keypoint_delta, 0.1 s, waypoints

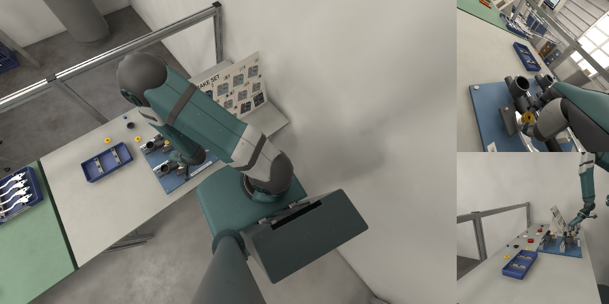R -228 831 274, 0 100 0, -90 0 45, 10, tips 15 29 124, 15 64 125, 7 44 64. Base. Head -25 68. Camera 934, 0 93 37, 100 0 0

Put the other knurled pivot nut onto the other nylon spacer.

R500506500493500504511500495t501512497i502489497m500500500 B500500500 E501498
